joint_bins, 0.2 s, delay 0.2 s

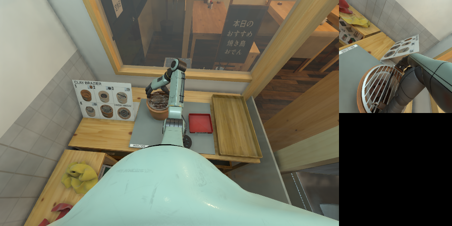R joints 11 39 75 39 -110 -77, 683 5 206, 0 -1 -100, 16 99 -1, 115, tips 20 -25 141, 28 132 145, 5 132 147, -16 126 145. Torso joints 709. Camera 100 -7 876, 55 -6 -84, -10 -99 0

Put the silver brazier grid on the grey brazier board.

125 112 161 129 124 153 255 128 128 128 128 128 128 128 128 128 128 128 128 128
